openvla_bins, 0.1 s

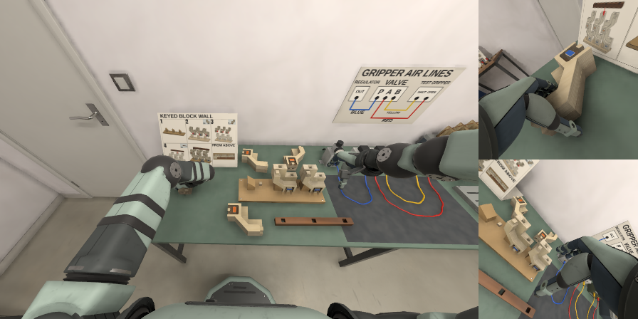R 309 46 512, 0 66 75, 4 -75 66, 77, tips 12 -7 104, 18 81 107, 3 85 105, -10 85 102. L -272 132 830, -1 41 91, 100 0 1, 79, tips 13 6 104, 18 -85 105, 3 -85 105, -11 -86 102. Base. Camera 727, 0 -66 -75

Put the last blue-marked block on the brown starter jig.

128 128 128 128 128 128 245 128 128 128 128 128 128 128 128 128 128 128 128 127 128 127 128 128 128 252 128 128 128 128 128 128 128 128 128 128 128 128 128 128 128
